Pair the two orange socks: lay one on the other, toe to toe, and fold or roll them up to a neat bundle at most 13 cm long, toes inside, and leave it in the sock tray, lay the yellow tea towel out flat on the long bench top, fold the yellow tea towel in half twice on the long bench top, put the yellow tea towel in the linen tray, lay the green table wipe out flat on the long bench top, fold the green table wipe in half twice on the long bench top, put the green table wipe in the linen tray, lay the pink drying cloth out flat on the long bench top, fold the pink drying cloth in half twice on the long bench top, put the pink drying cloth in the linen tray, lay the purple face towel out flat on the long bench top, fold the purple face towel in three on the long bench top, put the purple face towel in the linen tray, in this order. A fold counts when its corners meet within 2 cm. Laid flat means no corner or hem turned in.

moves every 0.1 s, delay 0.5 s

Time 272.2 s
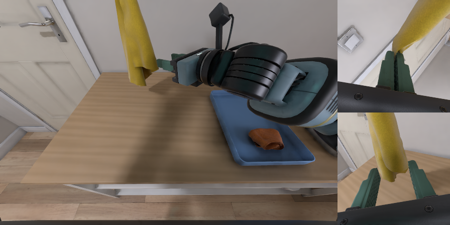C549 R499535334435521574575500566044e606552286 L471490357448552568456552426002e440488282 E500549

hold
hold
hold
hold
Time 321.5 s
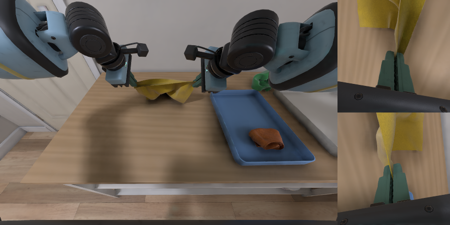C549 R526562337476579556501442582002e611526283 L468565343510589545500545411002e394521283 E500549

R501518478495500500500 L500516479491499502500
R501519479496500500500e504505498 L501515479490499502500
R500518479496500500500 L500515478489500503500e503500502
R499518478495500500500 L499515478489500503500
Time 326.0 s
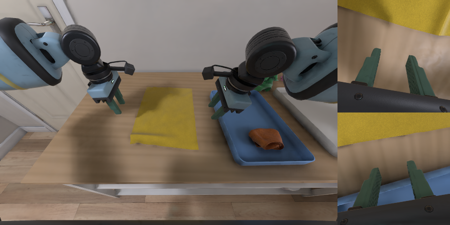C549 R541573322485598514500486599040e616529279 L454576328508600504500504400040e388526281 E500549

R501500508 L499500505
hold
hold
hold
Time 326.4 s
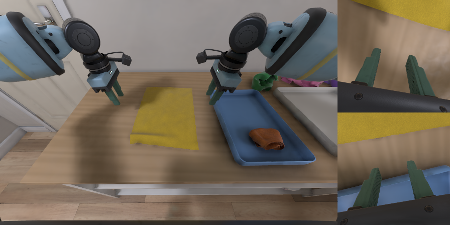C549 R542571335489599505500495600040e607527285 L452575337510599504500504400040e391526282 E500549

R488505498500501499500 L514503500499500501500
R476510497499502498500 L528507501499501503500
R472515497499502497500 L533512502499502504500
R475517498499502496500e476501511 L530514503499502504500
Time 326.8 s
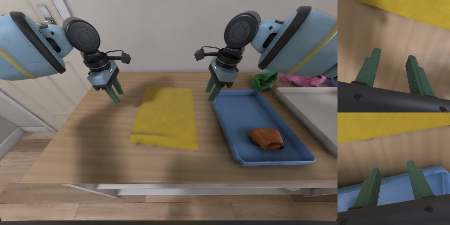C549 R542571338490599504500496600040e605527286 L451575338510599504500504400040e391526283 E500549

R478522498498502496500 L526518501499502504500
R482527499498502496500 L521523500499502504500
R489532499499502496500 L512529500499501504500
R495531500500501497500 L505529500e507510504
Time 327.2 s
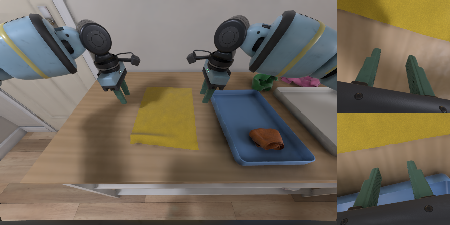C549 R533576336493600503503497600040e599528290 L462579339506600502498502400040e399527287 E500549

R499523499 L500522500500501501500
R501513500 L499512500
R502507500 L499507500
R501505500 L500506500
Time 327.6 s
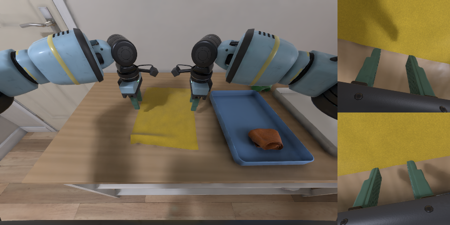C549 R527587336499600501505499600040e590532294 L470588339501600500496500400040e408531292 E500549

R500503500
hold
R500503500499500500494 L500503500500500500494
hold
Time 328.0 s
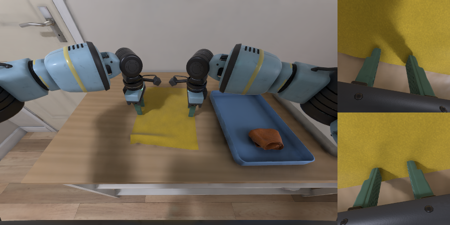C549 R527594336500600501505499600040e590536294 L470595339500600500495500400040e409533293 E500549

R500503500500500500500
hold
hold
R500503500500500500494 L500503501500500500494
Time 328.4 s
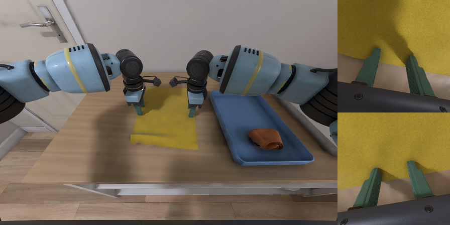C549 R527594336500600500506500600040e590536294 L470595339500600501495501400039e409533293 E500549

hold
L500503500
hold
hold
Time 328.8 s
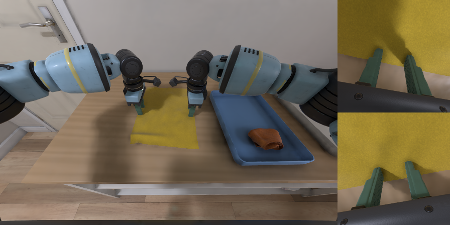C549 R527594336500600501506499600035e590536294 L470595339500600501495501400034e409533293 E500549

R500503500500500500494 L500503500499500500495
hold
L500503500500500500497
hold
hold
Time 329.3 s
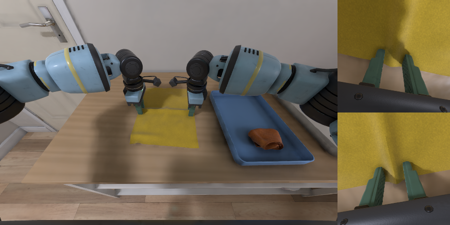C549 R527594336500600501506499600029e590536294 L470595339500600501495501400028e408533293 E500549

R500503500499500500494 L499503500499500500496
hold
hold
hold
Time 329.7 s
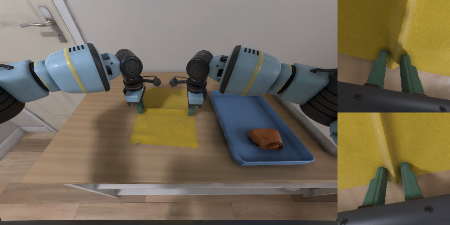C549 R527594336500600501506499600023e590536294 L470595340500600501495501400021e408533293 E500549

R501503500500500500494 L500503500500500501494
hold
hold
hold
R500503500500500500497 L500503500499500500497
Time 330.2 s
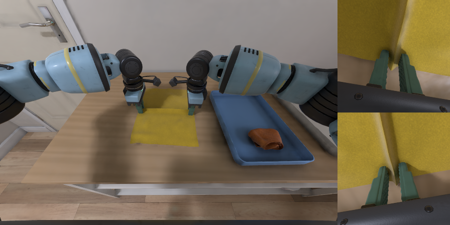C549 R527594336500600500506500600017e590536294 L470595340500600501495501400017e408533293 E500549

R500503500500500500497 L500503500499500500497
R500503500500500500497 L500503500500500500497
hold
R500503500499500500505 L499503500500500500505
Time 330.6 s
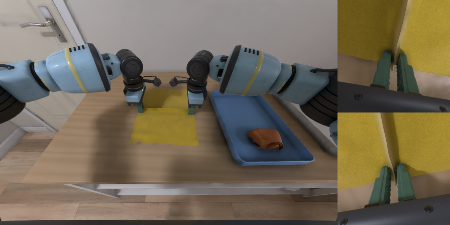C549 R527594336500600501506499600011e590536294 L470595340499600501495501400011e409533293 E500549

R500503500499500500495 L499503500500500500495
hold
hold
hold
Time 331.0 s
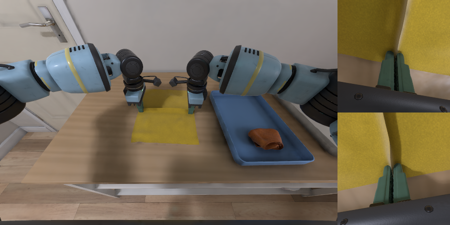C549 R527594336500600501506499600003e590536294 L470595339500600501495501400003e409533293 E500549

hold
hold
hold
hold
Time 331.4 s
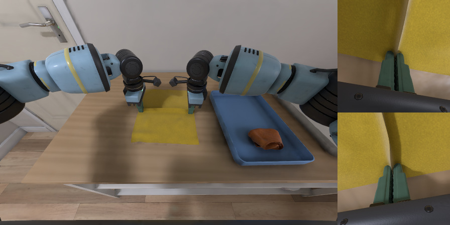C549 R527594336500600501506499600002e590536294 L470595339500600501495501400002e408533293 E500549

hold
R501496500e500494500 L499496500
R502488500500499500500 L498488500
R501478500 L499478501
R500473499501500500500 L499472501
R500471500502500499500 L500470501501499500500
R500471500502500499500 L501471500502499500500e499483497
R500470500502500500500 L501471499502500500500
R500471500502500500500e500482497 L500471499502500500500
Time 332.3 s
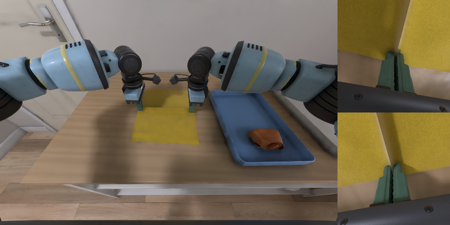C549 R527589336500600501505499600002e590533294 L469590339500600501495501400002e408531292 E500549

R500471500502500500500 L500471500502500500500
R500471500503500500500 L500471500503500500500
R501472501503500500500 L500473500504500500500
R501471503504499499500 L500471502505499500500
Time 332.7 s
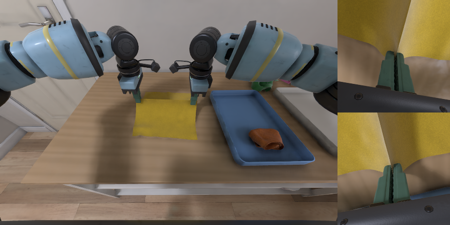C549 R527576336500600504505496600002e591527293 L470577339500600503496503400002e408524292 E500549

R501472506506499499500 L500471505505499500500
R501474511507499500500 L500473509506499500500
R501478517508499500500 L501478514508499500500e503487496
R501482522510499499500e495489498 L500482519510499500500
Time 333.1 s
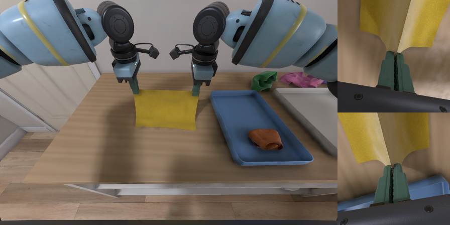C549 R527565336500600508505492600002e591521292 L470565340500600508496508400002e408519290 E500549

R501490527511498499500 L500490523511499500500
R500494530511498500500 L500496527511498499500
R501501531509499500500 L499501528509498500500
R500500531508499500500 L498499527508499500500
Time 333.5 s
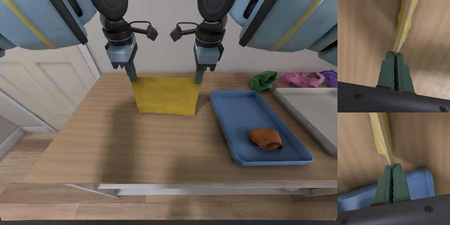C549 R527553341500599517503483598002e589515291 L470553343500598517497517402002e409513289 E500549

R500500524507499500500 L498499521506500500500
R500500515e496500501 L499499514504500500500
R500501508502500500500 L500499507503499500500
hold
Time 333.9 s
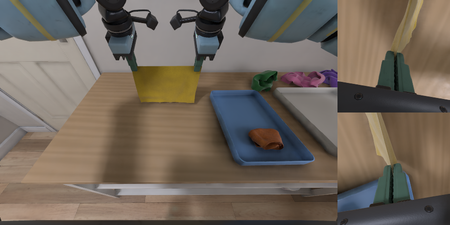C549 R528550353501595531501469595002e587514291 L470550354500595531500531405002e411512289 E500549

L499501499500500500500
hold
hold
hold
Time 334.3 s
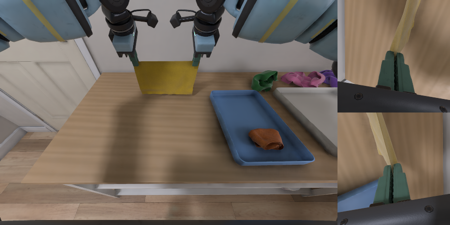C549 R527550360500593538500462593002e584514292 L470550361500593538500538407002e413513290 E500549

hold
hold
hold
hold
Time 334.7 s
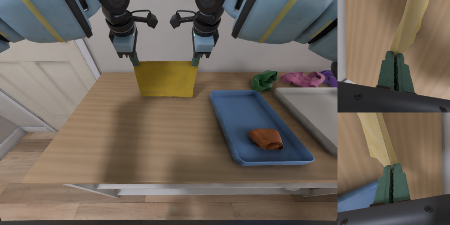C549 R527550360500593538500462593002e584515292 L469550361500593538500538407002e412513290 E500549

hold
hold
hold
hold
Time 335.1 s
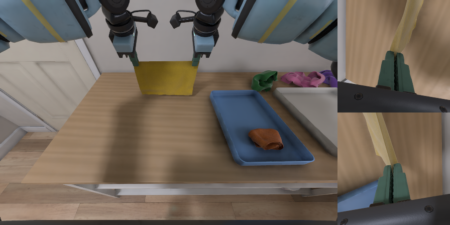C549 R527550360500593538500462593002e584515292 L469550361500593538500538407002e412513290 E500549

hold
hold
hold
hold
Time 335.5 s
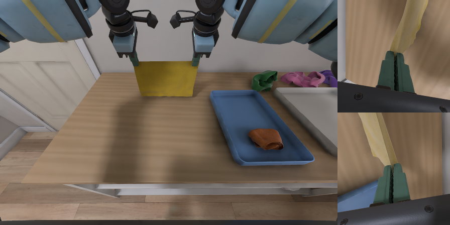C549 R527550360500593538500462593002e584515292 L469550361500593538500538407002e412513290 E500549

hold
hold
hold
hold
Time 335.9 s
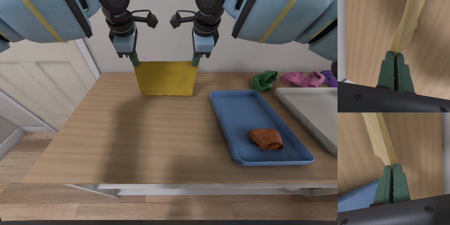C549 R527550360500593538500462593002e584515292 L469550361500593538500538407002e412513290 E500549

hold
hold
R500504496 L500504497
R500509492 L500509494
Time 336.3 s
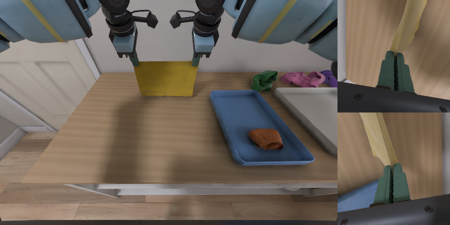C549 R527550360500593538500462593002e584515292 L469550361500593538500538407002e412513290 E500549

R500513489 L499513491
R499515488 L499515488
R499516486 L499516486
R500516485e511503497 L500515485
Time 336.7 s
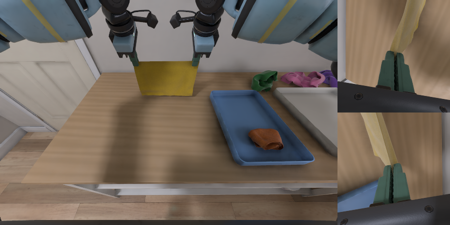C549 R527551360500593538500462593002e585515292 L470551360500593538500538407002e412513290 E500549

R501515485 L500514485e490502496
R500515485 L500514485
R500515484 L499513484
R500515484 L500515483
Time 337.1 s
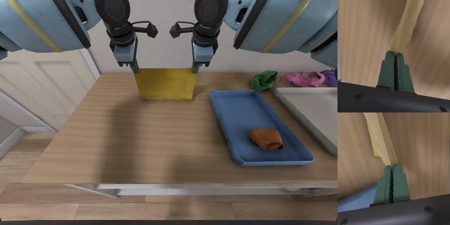C549 R527557355500593538500462593002e589517291 L469557355500593538500538407002e408516289 E500549

R500514483 L500515483
R500513483 L500514483
R500513483 L500514483
R500513483 L500514484
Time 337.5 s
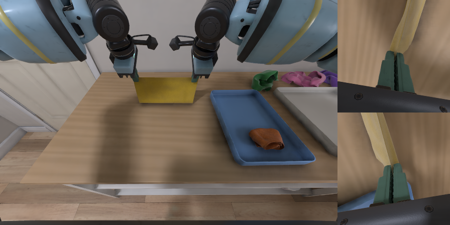C549 R527563348500593538500462593002e593519290 L469563348500593538500538407002e403517288 E500549

R500513484 L500514484
R500514484e505502498 L499514484e493503497
R500514483 L499514483
R500514482 L499513483
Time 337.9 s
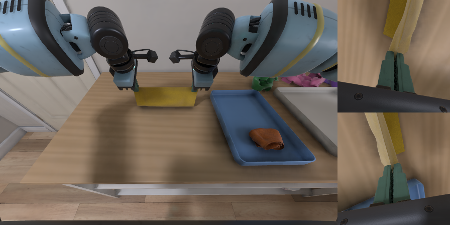C549 R527569339500593538500462593002e597521289 L469570340500593538500538407002e400519287 E500549

R501514482 L500514483
R501514483 L500514483
R500514484 L500514483
R500513484 L499514483
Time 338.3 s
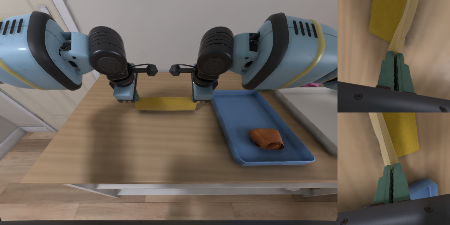C549 R527575333500593538500462593002e599523289 L469575334500593538500538407002e397522286 E500549

R500513483 L499513483e496502498
R500513483 L500512483
R500512483 L500512483
R500512482 L500513482
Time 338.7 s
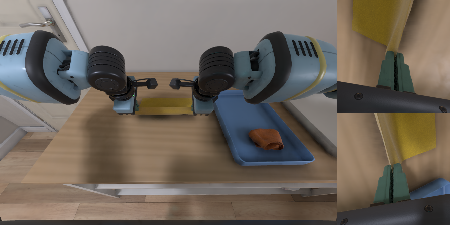C549 R527581326500593538500462593002e601526288 L469581327500593538500538407002e395524285 E500549

R500512482e501502500 L500512482
R501511482 L500512482
R501507486 L500509486
R501505491 L500506491
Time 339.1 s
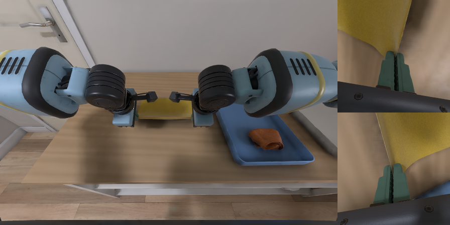C549 R527587318500593538500462593002e602529288 L469588318500593538500538407002e394526285 E500549

R500503496
hold
R500500500
hold
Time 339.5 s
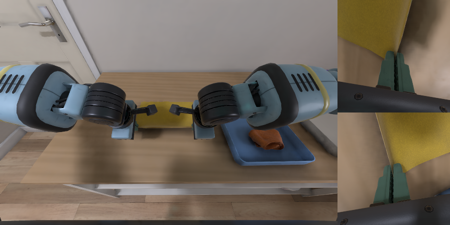C549 R527591311500593538500462593002e602530288 L469592311500593538500538407002e393528284 E500549

R500500499500500500515 L500500499500500500515
R500500498500500500509 L500500498500500500509
R501500496500500500520 L500499497500500500522
R502499496 L499498496
R503498496 L497497495
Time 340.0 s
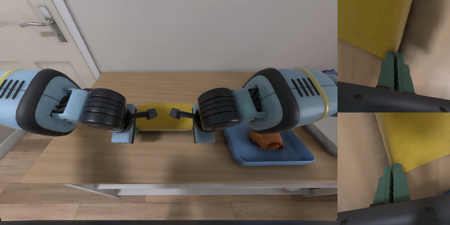C549 R527591310500593538500462593002e602530288 L469592311500593538500538407002e393529285 E500549

R508497496 L492497496
R513497497 L487497498e488496491
R517495498 L484495499
R517492499500501500506 L483492501500501500505
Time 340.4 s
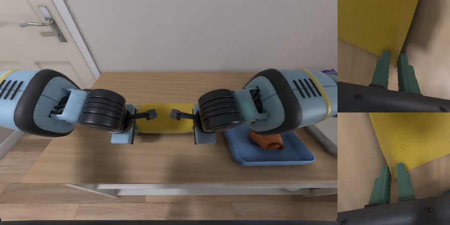C549 R527591309500593538500462593025e603530288 L469592310500593538500538407026e393529284 E500549

R512487500498503501500 L486487505498503499500
R507483501495505502509e508489493 L490484510494506499509
R507478502492507503500 L491481515491509499500
R507476501490509504506 L490479517490511498506
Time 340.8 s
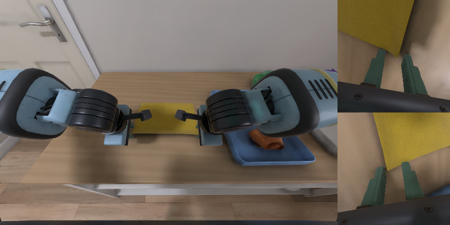C549 R533589307500593538501462593031e608529285 L463589308500593538500538407027e388527281 E500549

R506481499490511504500 L491483518490512498500
R504485499492512504504 L494487519491513499504
R503490499493513504500 L497491518492514500500
R503493499494514504504 L498493518493515501504
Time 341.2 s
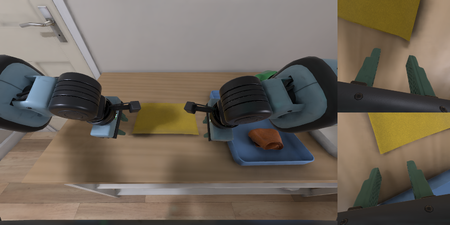C549 R537584308500595532508469595040e612527282 L459585313504595530493531405041e382526276 E500549

R503495498495515504500 L499494518494515501500
R502496499495515504505 L499495518494515501505
R501497499495515504500 L499497517494515501500
R500498498496514503500e501497498 L499498517495515500500e507501506
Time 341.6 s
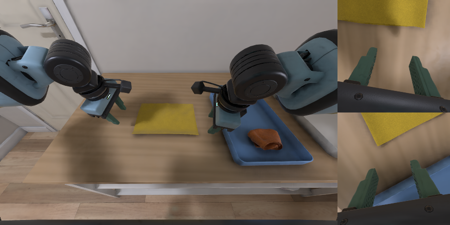C549 R539577308498598519526482595050e614525280 L456579321510598515475517405051e382525276 E500549

R500499498497510503500 L499499513496511500500
R499499499498507502500 L500499508497507501500
L501500504499504501500
R500500500499501500500
